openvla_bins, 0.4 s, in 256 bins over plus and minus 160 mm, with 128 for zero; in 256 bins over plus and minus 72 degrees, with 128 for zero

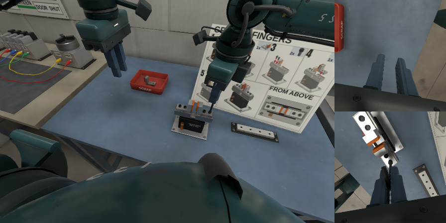R 131 -39 372, 0 64 77, 58 -62 53, 5. L -127 -113 358, 0 64 77, -30 73 -61, 20. Base. Head 17 50. Camera 1281, 0 -65 -76

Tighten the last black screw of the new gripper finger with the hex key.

129 127 128 128 186 197 0 128 128 128 128 128 128 46 128 128 128 128 128
